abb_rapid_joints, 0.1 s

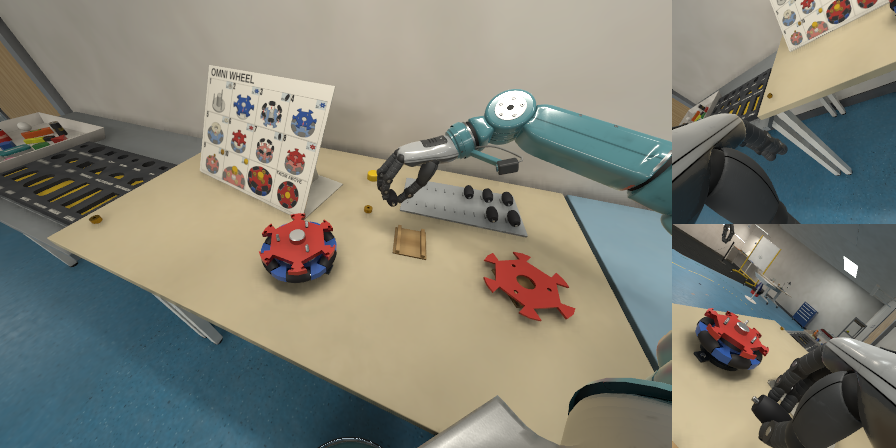R joints 92 79 -71 103 133 -57 -50, 505 -287 102, 8 35 -93, 43 83 35, 19, tips 15 29 125, 24 63 125, 6 64 126. L joints -5 65 79 131 99 -112 13, 313 440 173, 0 0 -100, -99 17 0, 96, tips 15 13 123, 24 -101 126, 6 -106 125. Torso joints 178. Base. Head -23 44. Camera 202 -31 384, 66 -27 -70, -38 -92 0
T_ROB_R: MoveAbsJ [91.7,79.3,-71.3,103.0,133.4,-57.3,-49.9], vmax, fine, tool0;
T_ROB_R: g_MoveTo 19.0;
T_ROB_R: Set_thumb [15.0,29.5,124.7];
T_ROB_R: Set_index [24.3,63.2,125.3];
T_ROB_R: Set_middle [6.3,63.6,125.5];
T_ROB_L: MoveAbsJ [-5.3,65.2,78.9,131.4,98.9,-112.0,13.1], vmax, fine, tool0;
T_ROB_L: g_MoveTo 96.0;
T_ROB_L: Set_thumb [15.3,12.7,122.8];
T_ROB_L: Set_index [23.5,-101.4,125.7];
T_ROB_L: Set_middle [6.1,-106.3,125.2];
Set_torso [178.5];
Set_base [0.0,0.0,0.0];
Set_head [-22.5,44.3];

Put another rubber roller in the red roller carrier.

T_ROB_R: MoveAbsJ [87.7,78.3,-69.9,109.1,139.1,-49.6,-52.7], vmax, fine, tool0;
T_ROB_R: g_MoveTo 4.0;
T_ROB_R: Set_thumb [15.2,34.4,123.7];
T_ROB_R: Set_index [23.5,61.6,124.7];
T_ROB_R: Set_middle [6.2,61.3,124.8];
T_ROB_L: Set_thumb [15.3,12.8,123.1];
T_ROB_L: Set_index [23.8,-105.5,124.1];
T_ROB_L: Set_middle [6.0,-105.9,125.1];
Set_base [-0.3,-0.1,0.0];
Set_head [-22.4,44.3];
